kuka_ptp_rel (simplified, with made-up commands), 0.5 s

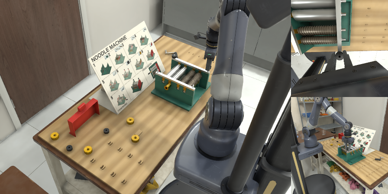R joints 66 37 90 0 53 -75, 244 -407 919, 0 0 -100, 16 -99 0, 24. Torso joints 505. Base. Camera -36 744 1791, 35 -64 -69, -87 -49 1

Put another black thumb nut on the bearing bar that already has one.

PTP_REL {A1 0.02, A2 0.39, A3 0.13, A4 0.00, A5 -0.52, A6 -0.02}
GRIP(0.2)
